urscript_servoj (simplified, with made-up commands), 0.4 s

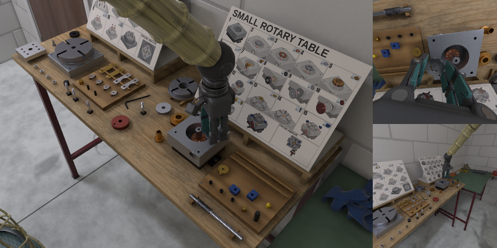R joints 144 28 -17 96 -16 -39 10, 709 -593 983, 5 -2 -100, 47 88 1, 40. Torso joints 654. Base. Camera 181 -946 1650, 53 45 -71, 65 -76 0
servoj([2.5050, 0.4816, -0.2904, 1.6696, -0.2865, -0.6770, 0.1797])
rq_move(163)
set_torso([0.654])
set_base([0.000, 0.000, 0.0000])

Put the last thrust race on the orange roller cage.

servoj([2.4809, 0.4114, -0.2631, 1.7008, -0.2229, -0.6994, 0.3052])
rq_move(185)
set_base([0.000, 0.000, 0.0005])
